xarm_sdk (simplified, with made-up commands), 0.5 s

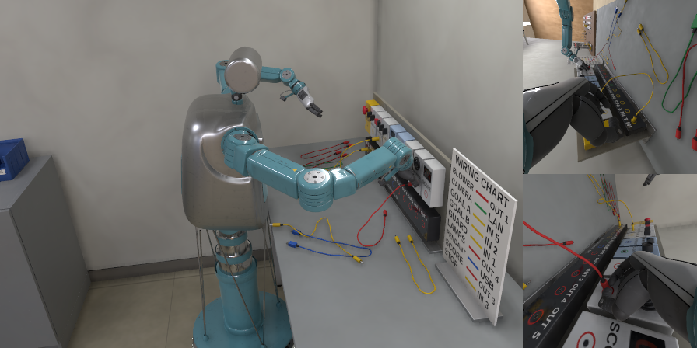R 620 -257 184, 60 1 -80, -1 100 0, 2, tips 18 34 107, 19 56 107, 7 45 63. L 433 354 229, 67 1 -74, -2 100 0, 12, tips 18 -28 106, 18 -66 107, 6 -44 74. Base. Camera 87 -1580 921, 3 90 -44, 99 -8 -9
right.set_servo_cartesian([620.5, -257.3, 183.8, -180.0, 36.9, -179.3])
right.set_gripper_position(18)
right.move_thumb(18.4, 33.5, 107.0)
right.move_index(18.7, 55.9, 107.1)
right.move_middle(6.7, 45.2, 63.0)
left.set_servo_cartesian([433.4, 354.1, 229.1, -180.0, 42.2, -179.0])
left.set_gripper_position(104)
left.move_thumb(17.6, -27.9, 106.5)
left.move_index(17.9, -65.7, 107.3)
left.move_middle(6.4, -43.6, 73.8)
base.move(0.0, 0.0, 0.0)

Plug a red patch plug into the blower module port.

right.set_servo_cartesian([587.6, -257.9, 203.7, -180.1, 41.8, -179.4])
right.set_gripper_position(98)
right.move_thumb(17.4, 25.9, 106.1)
right.move_index(18.2, 64.7, 107.1)
right.move_middle(6.7, 44.2, 67.0)
left.set_servo_cartesian([434.0, 354.0, 229.0, -180.0, 42.1, -179.0])
left.move_thumb(18.1, -28.0, 106.5)
left.move_index(17.9, -65.8, 107.3)
left.move_middle(6.4, -44.3, 73.1)
base.move(-0.1, 0.0, 0.0)
